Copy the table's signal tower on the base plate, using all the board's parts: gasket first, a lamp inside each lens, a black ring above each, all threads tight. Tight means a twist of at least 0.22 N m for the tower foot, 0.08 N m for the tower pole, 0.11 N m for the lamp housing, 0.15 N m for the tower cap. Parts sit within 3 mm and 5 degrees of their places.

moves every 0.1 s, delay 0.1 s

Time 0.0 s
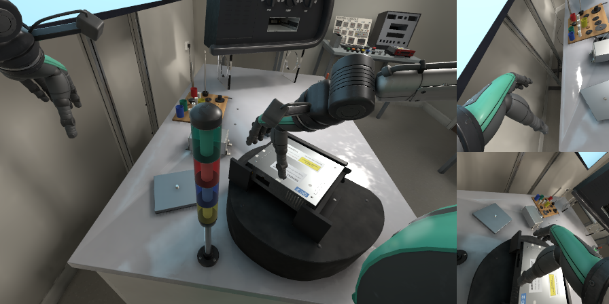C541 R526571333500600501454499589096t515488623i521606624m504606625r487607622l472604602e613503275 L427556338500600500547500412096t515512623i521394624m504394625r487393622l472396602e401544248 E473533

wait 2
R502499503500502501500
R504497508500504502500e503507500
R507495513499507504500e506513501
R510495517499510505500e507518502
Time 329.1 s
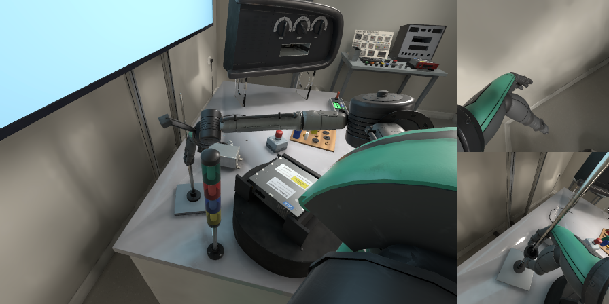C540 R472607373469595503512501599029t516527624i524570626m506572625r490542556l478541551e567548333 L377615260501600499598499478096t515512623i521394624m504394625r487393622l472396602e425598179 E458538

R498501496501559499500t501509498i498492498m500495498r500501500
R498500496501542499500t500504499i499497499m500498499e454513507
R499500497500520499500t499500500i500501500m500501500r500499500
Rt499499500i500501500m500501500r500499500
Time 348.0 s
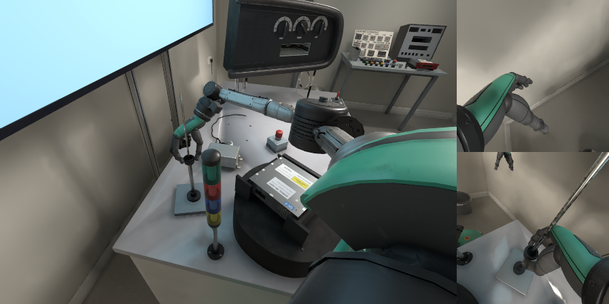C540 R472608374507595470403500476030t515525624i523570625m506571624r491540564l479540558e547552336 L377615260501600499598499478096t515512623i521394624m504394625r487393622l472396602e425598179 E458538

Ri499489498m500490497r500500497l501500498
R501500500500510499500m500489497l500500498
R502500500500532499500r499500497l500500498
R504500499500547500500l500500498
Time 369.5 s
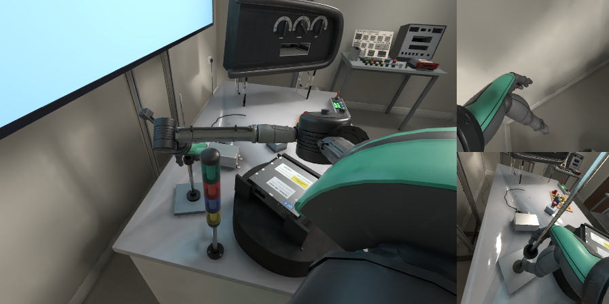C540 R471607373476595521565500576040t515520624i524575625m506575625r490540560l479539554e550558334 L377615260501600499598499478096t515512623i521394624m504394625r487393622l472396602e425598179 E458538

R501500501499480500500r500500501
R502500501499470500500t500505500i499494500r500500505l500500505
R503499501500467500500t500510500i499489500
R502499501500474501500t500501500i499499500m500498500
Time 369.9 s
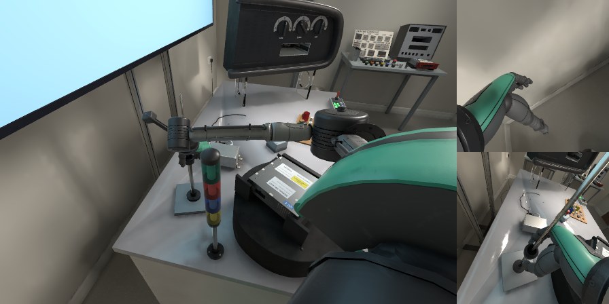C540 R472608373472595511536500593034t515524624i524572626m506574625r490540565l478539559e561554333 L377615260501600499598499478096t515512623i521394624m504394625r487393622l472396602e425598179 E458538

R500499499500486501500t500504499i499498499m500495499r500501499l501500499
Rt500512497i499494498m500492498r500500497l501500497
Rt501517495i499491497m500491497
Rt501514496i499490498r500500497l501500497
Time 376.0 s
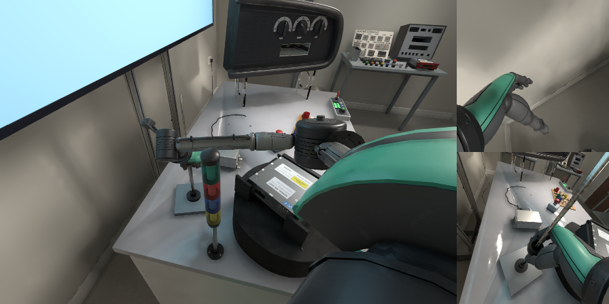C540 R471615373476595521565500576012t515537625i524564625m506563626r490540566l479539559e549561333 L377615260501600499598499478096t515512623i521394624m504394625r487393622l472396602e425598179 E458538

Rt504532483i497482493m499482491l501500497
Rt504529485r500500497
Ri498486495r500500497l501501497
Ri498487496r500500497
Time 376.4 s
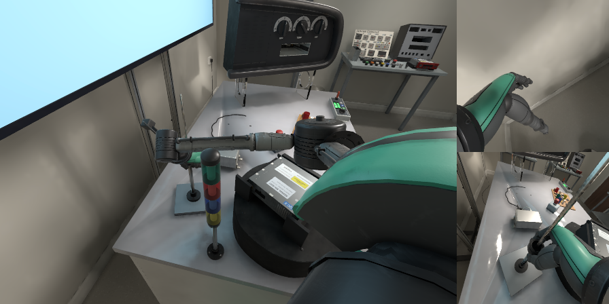C540 R471615373476595521565500576006t515540623i523560623m506562624r490540562l479539556e549561333 L377615260501600499598499478096t515512623i521394624m504394625r487393622l472396602e425598179 E458538

Rr500500497l500500498
Rr500500497l500500498
hold
hold
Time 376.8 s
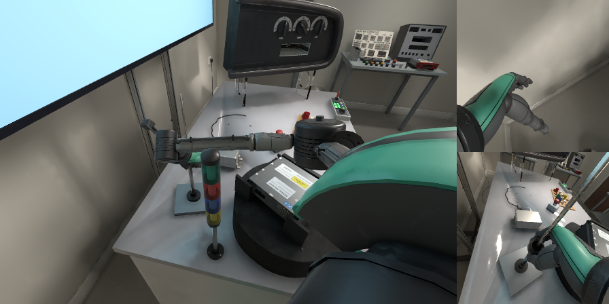C540 R471615373476595521565499576006t515540623i523561624m506562624r491540558l479540552e549561333 L377615260501600499598499478096t515512623i521394624m504394625r487393622l472396602e425598179 E458538

Rr500501499l500501499
hold
R501496499
Rr499501499l500501499
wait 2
R500494499r500502499
R500492499
R500490499
R501489499
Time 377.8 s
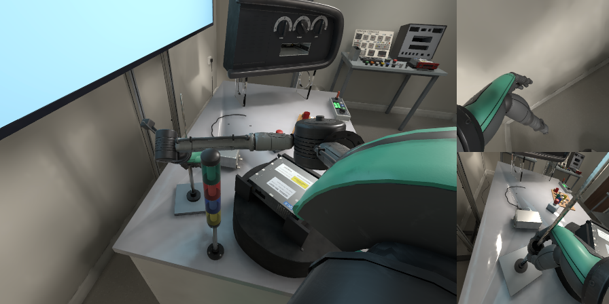C540 R471615373477595521565499576007t514540623i523561624m506562625r490543556l478542551e549561333 L377615260501600499598499478096t515512623i521394624m504394625r487393622l472396602e425598179 E458538

R500487499
R500486498
R500486498
R501487498
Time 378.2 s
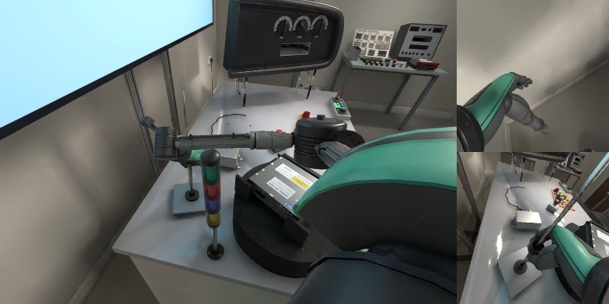C540 R471613373476595521565500576007t514540623i523562624m506561625r490543556l478542551e550560333 L377615260501600499598499478096t515512623i521394624m504394625r487393622l472396602e425598179 E458538

R502481498e501493502
R502482498e501493502
R501485498e500494502
Re500498501
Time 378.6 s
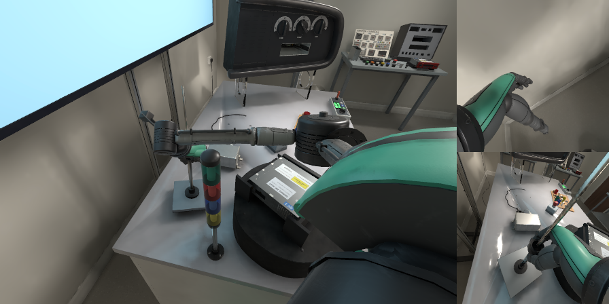C540 R471610373476595521565500576007t514540623i523561624m506561625r490543556l478542551e550559333 L377615260501600499598499478096t515512623i521394624m504394625r487393622l472396602e425598179 E458538

hold
hold
hold
hold
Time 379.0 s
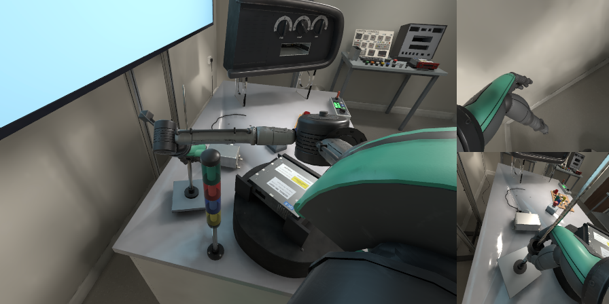C540 R471609373476595521565500576007t514540623i523561624m506561625r490543556l478542551e550559333 L377615260501600499598499478096t515512623i521394624m504394625r487393622l472396602e425598179 E458538

hold
hold
R501493496
hold
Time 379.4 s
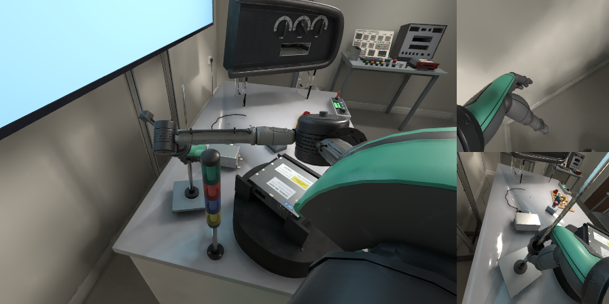C540 R471609373476595521565500576007t514540623i523562624m506561625r490543556l478542551e550559333 L377615260501600499598499478096t515512623i521394624m504394625r487393622l472396602e425598179 E458538

R502493496
hold
hold
R501492498
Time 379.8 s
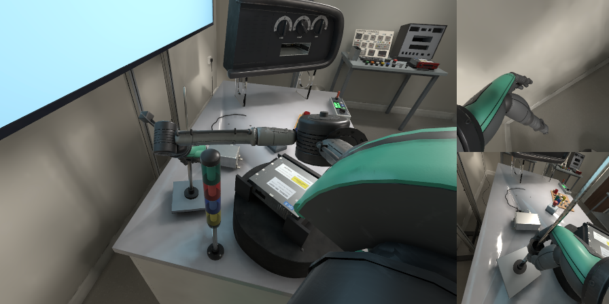C540 R471610372476595521565500576007t514540623i523562624m506561625r490543556l478542551e550559333 L377615260501600499598499478096t515512623i521394624m504394625r487393622l472396602e425598179 E458538

hold
hold
hold
R501486500
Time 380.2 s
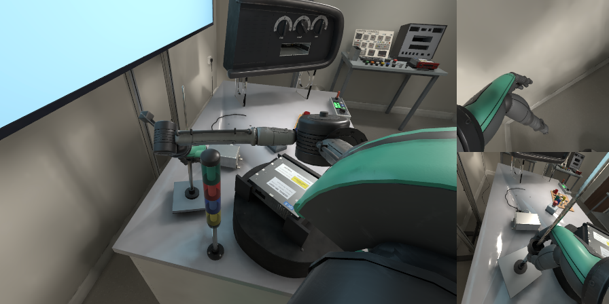C540 R471610372476595521565500576007t514540623i523562624m506561625r490543556l478542551e550559333 L377615260501600499598499478096t515512623i521394624m504394625r487393622l472396602e425598179 E458538

R501478502
R502472505
R503471507
R504471512
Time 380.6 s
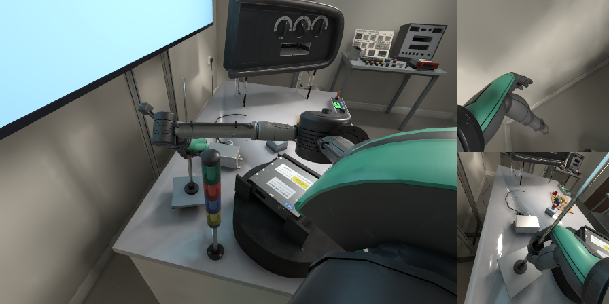C540 R471603375476595521565500576007t514540623i523562624m506561625r490543556l478542551e551556334 L377615260501600499598499478096t515512623i521394624m504394625r487393622l472396602e425598179 E458538

R506470518e503488503
R510471525500501500500e504487503
R513472531500503500500e503487503
R517475534501504500500e504489502
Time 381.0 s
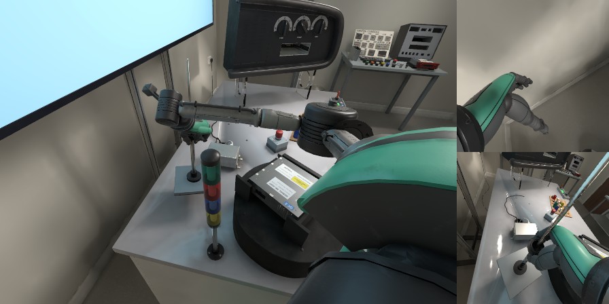C540 R474594385476595520567500575007t514540623i523562624m506561625r490543556l478542551e552552335 L377615260501600499598499478096t515512623i521394624m504394625r487393622l472396602e425598179 E458538

R520479535501504500500e504490502
R523484534501505500500e505492501
R526487533501506500500e504493501
R529490531501506500500e506495500
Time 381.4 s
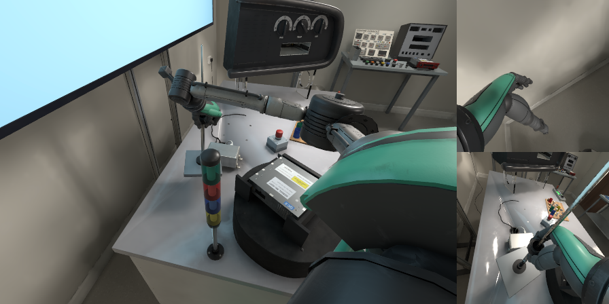C540 R483590400478595522572500570007t514540623i523562624m506561625r490543556l478542551e553549335 L377615260501600499598499478096t515512623i521394624m504394625r487393622l472396602e425598178 E458538

R531491530501507500500e506495500
R533492528501507500500e506496500
R533492527501507500500e506495500
R535492525501507500500e506495500
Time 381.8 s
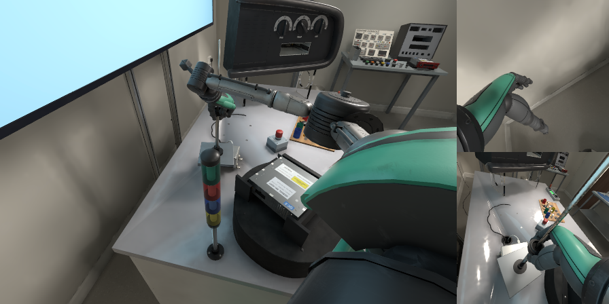C540 R496590414480595524578500563007t514540623i523561624m506561625r490543556l478542551e555548335 L377615260501600499598499478096t515512623i521394624m504394625r487393622l472396602e425598178 E458538

R536492523501507501500e508496499
R538491520501506501500e510495499
R540492517501505500500e511496499
R541491515501505500500e513495498
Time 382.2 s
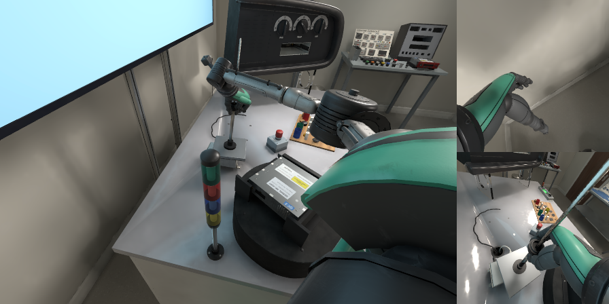C540 R511591424482595526583500556007t514540623i523562624m506561625r490543556l478542551e558547335 L377615260501600499598499478096t515512623i521394624m504394625r487393622l472396602e425598178 E458538

R542491512501504500500e516495497
R543490508501503500500e519495496
R544490504e523495494
R545490500e527493492
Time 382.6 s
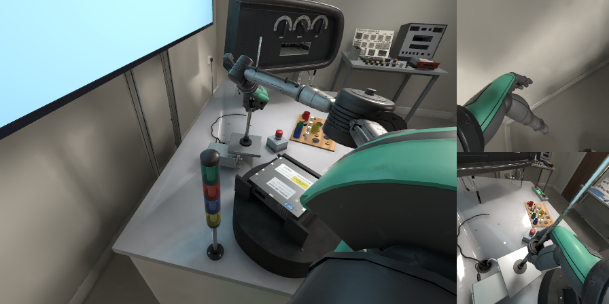C540 R528591429483595527585500552007t514540623i523562624m506561625r490543556l478542551e566546333 L377615260501600499598499478096t515512623i521394624m504394625r487393622l472396602e425598178 E458538

R545490497e529492490
R545490494e529491489
R545490493e529489487
R545491491e528489486
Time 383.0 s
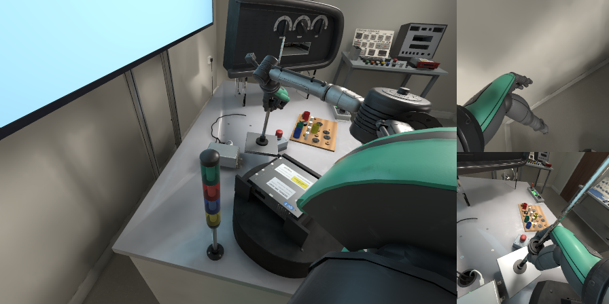C540 R546590429483595527585500552007t514540623i523562624m506561625r490543556l478542551e577543328 L377615260501600499598499478096t515512623i521394624m504394625r487393622l472396602e425598178 E458538

R545492489e527487486
R544492488e526486484
R544494488e523487484
R544494488
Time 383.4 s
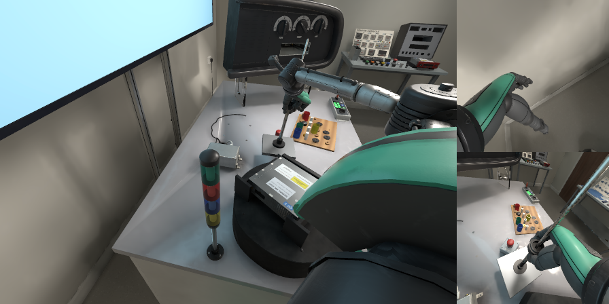C540 R564591426483595527585500552007t514540623i523562624m506561625r490543556l478542551e587538321 L377615260501600499598499478096t515512623i521394624m504394625r487393622l472396602e425598178 E458538

R544495487
R544495486
R544496486
R544496486500501500500e516488482
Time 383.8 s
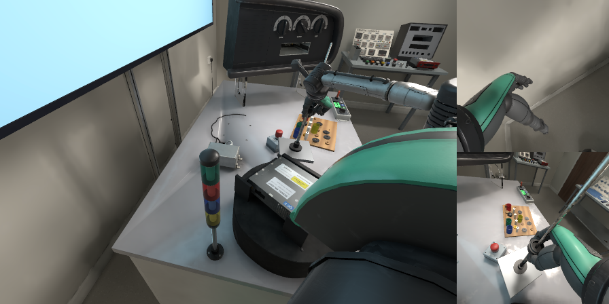C540 R582593422483595527585500552007t514540623i523562624m506561625r490543556l478542551e595532315 L377615260501600499598499478096t515512623i521394624m504394625r487393622l472396602e425598178 E458538

R543497486
R541499485
R539502485
R534504486
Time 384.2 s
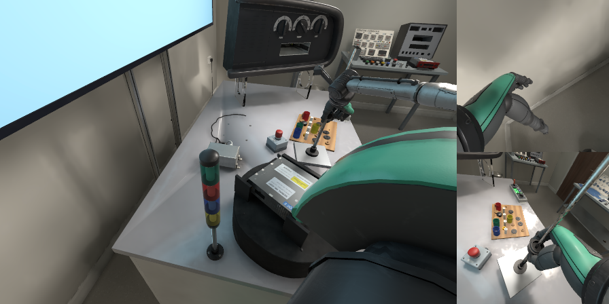C540 R599597418483595527586500552007t514540623i523561624m506561625r490543556l478542551e599528309 L377615260501600499598499478096t515512623i521394624m504394625r487393622l472396602e424598178 E458538

R529506488
R522508491
R516509493
R510509494
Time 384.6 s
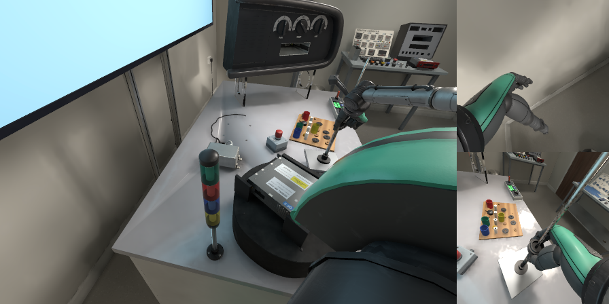C540 R609603415483595527586500552007t514540623i523561624m506561625r490543556l478542551e600528308 L377615260501600499598499478096t515512623i521394624m504394625r487393622l472396602e424598178 E458538

R507507495
R505504495
R504501495
R502497496
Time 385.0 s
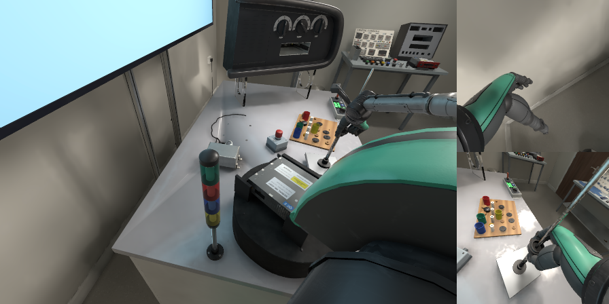C540 R611609414483595527586500552007t514540623i523562624m506561625r490543556l478542551e599529309 L377615260501600499598499478096t515512623i521394624m504394625r487393622l472396602e424598178 E458538

hold
hold
hold
hold
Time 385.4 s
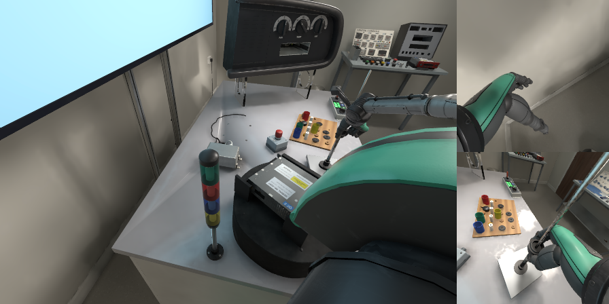C540 R612610414483595527586500552007t514540623i523562624m506561625r490543556l478542551e599529309 L377615260501600499598499478096t515512623i521394624m504394625r487393622l472396602e424598178 E458538

hold
hold
hold
hold
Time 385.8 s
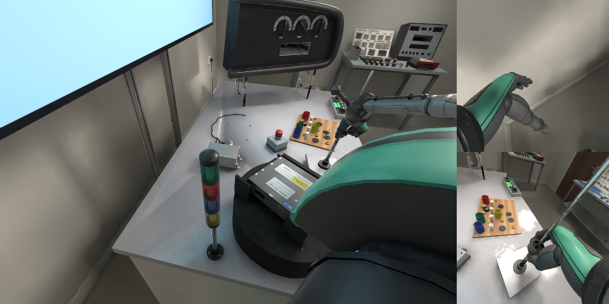C540 R612610414483595527586500552007t514540623i523562624m506561625r490543556l478542551e599529309 L377615260501600499598499478096t515512623i521394624m504394625r487393622l472396602e424598178 E458538

hold
hold
hold
hold
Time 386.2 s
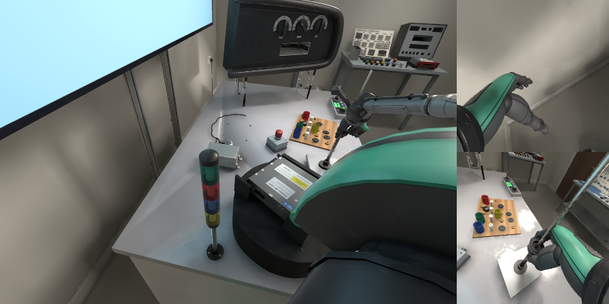C540 R612610414483595527586500552007t514540623i523562624m506561625r490543556l478542551e599529309 L377615260501600499598499478096t515512623i521394624m504394625r487393622l472396602e424598178 E458538

hold
hold
R498493496500500499500
R497495496
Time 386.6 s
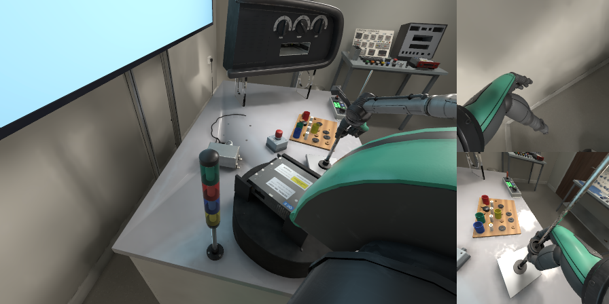C540 R612610414484595527586500552007t514540623i523562624m506561625r490543556l478542551e599529309 L377615260501600499598499478096t515512623i521394624m504394625r487393622l472396602e424598178 E458538

R496496497
R497496497501500499500
R497496497
R497496497500500499500
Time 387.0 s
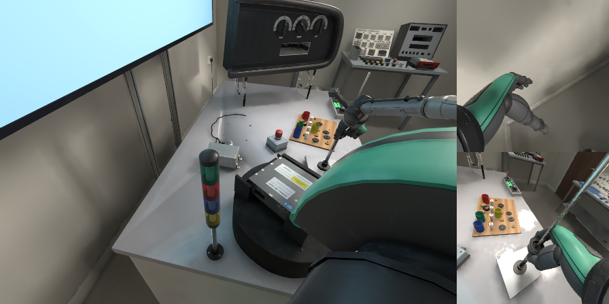C540 R611612414485595527586499552007t514540623i523562624m506561625r490543556l478542551e599530310 L377615260501600499598499478096t515512623i521394624m504394625r487393622l472396602e424598178 E458538

R498496497500500499500
R498496497500500498500
R499497496
R499496496
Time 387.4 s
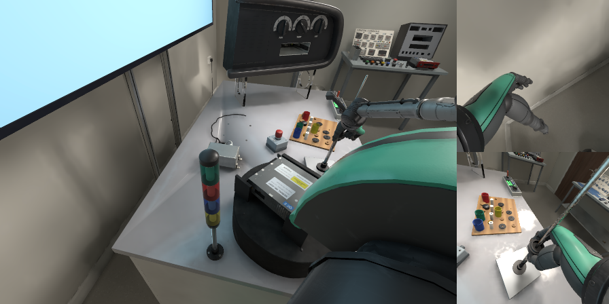C540 R610614414486595527585498552007t514540623i523562624m506561625r490543556l478542551e598531311 L377615260501600499598499478096t515512623i521394624m504394625r487393622l472396602e424598178 E458538

hold
hold
hold
hold
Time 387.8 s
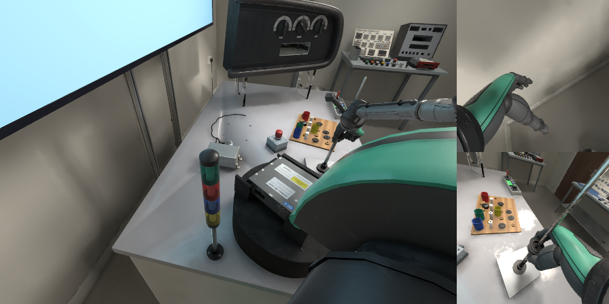C540 R610615414486595527586498552007t514540623i523562624m506561625r490543556l478542551e598531311 L377615260501600499598499478096t515512623i521394624m504394625r487393622l472396602e424598178 E458538

hold
hold
hold
R498491498
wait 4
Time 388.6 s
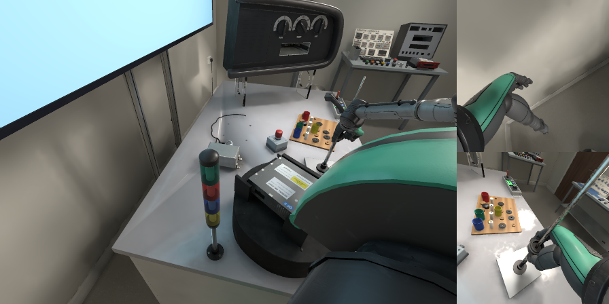C540 R610615414486595527586498552007t514540623i523562624m506561625r490543556l478542551e598531311 L377615260501600499598499478096t515512623i521394624m504394625r487393622l472396602e424598178 E458538

hold
R499492496
R499493496
R499494497
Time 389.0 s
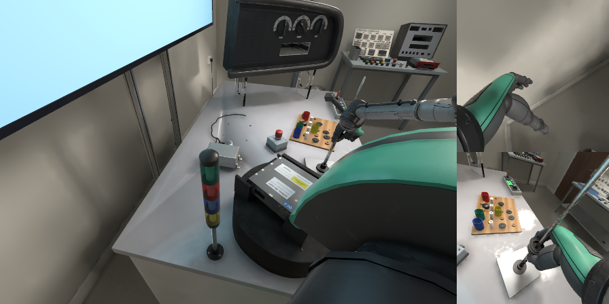C540 R610615414486595527586498552007t514540623i523561624m506561625r490543556l478542551e598531311 L377615260501600499598499478096t515512623i521394624m504394625r487393622l472396602e424598178 E458538

R499494497
hold
hold
R499499498t504523490i499489497m499489495
Rt501508497i500496499m500496498
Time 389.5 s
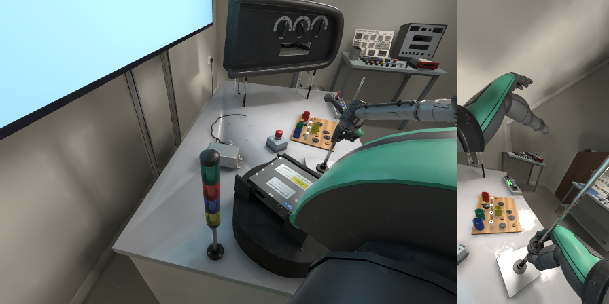C540 R610615414486595527586497552007t514539623i523561624m506561625r490543556l478542551e598531312 L377615260501600499598499478096t515512623i521394624m504394625r487393622l472396602e425598179 E458538

Rt500499500i500501500m500501500
Ri499501500m500501500
Rt500499500i499501500m500502500
Rt500499500i500502500m500503500
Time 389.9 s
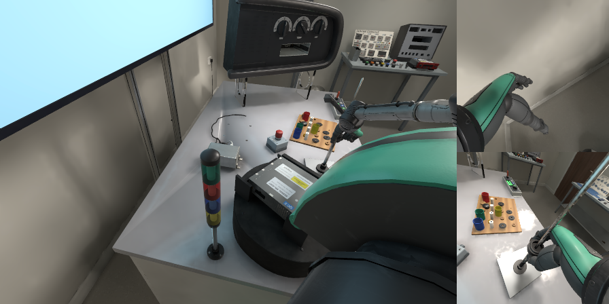C540 R610615415487595528586497552012t514536624i523563625m506562625r490543556l478542551e598532312 L377615260501600499598499478096t515512623i521394624m504394625r487393622l472396602e425598179 E458538

Rt500494500i500506500m500506500r500499501l500499501
Rt501484500i500514500m500511500r500499502l500499504
Rt501479500i500518500m500515500r500498506l500499503
Ri501512500r500499504l501499506
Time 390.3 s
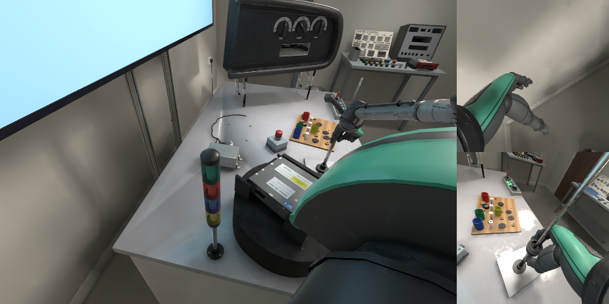C540 R610615415487595527586497552033t515525624i523574625m506572625r490542558l478540554e598531312 L377615260501600499598499478096t515512623i521394624m504394625r487393622l472396602e425598179 E458538

Rt500492500i501504500
Ri500498501r500500502l501499504
Rt500499501
R500500500i500499500r500500502
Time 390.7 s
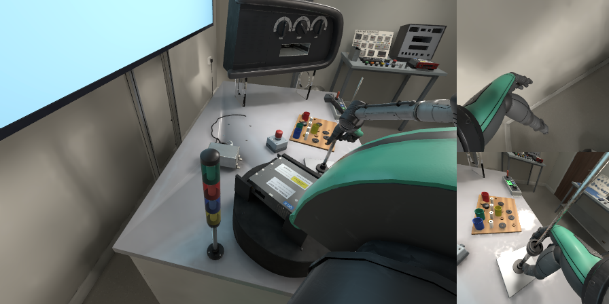C540 R610615414486595527586497552052t515513624i524581625m506580625r490541562l479539559e598531312 L377615260501600499598499478096t515512623i521394624m504394625r487393622l472396602e425598179 E458538

R501500499r500500502
R504500493r500500502
R508500486r500500502
R511499481
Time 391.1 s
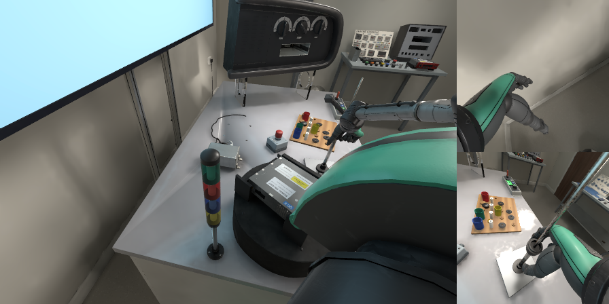C540 R611615413487595527586497552052t515513625i524580625m506580625r490541565l479539559e599530310 L377615260501600499598499478096t515512623i521394624m504394625r487393622l472396602e425598179 E458538

R512499479500499500500
R511497475500494500500
R508493469500489500500e514480473
R499485464500485500500
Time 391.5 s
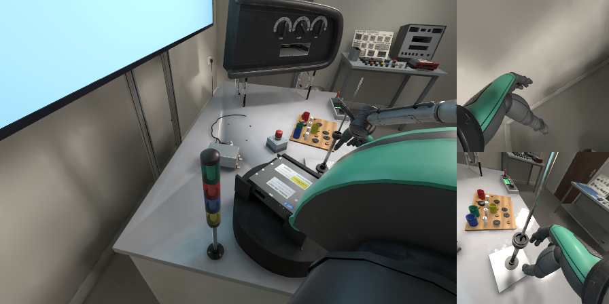C540 R615615404485595527583497556052t515513625i524580625m506581625r490541566l479539559e604523303 L377615260501600499598499478096t515512623i521394624m504394625r487393622l472396602e425598179 E458538

R489479462500485500500
R484479468500487500500
R484484478499491501500
R490491490499495501500
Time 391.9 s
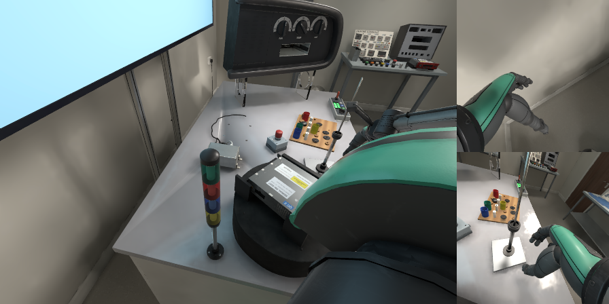C540 R611607390481595524571496570052t515513625i524580625m506581625r490541566l479539559e607514291 L377615260501600499598499478096t515512623i521394624m504394625r487393622l472396602e425598180 E458538

hold
hold
hold
hold
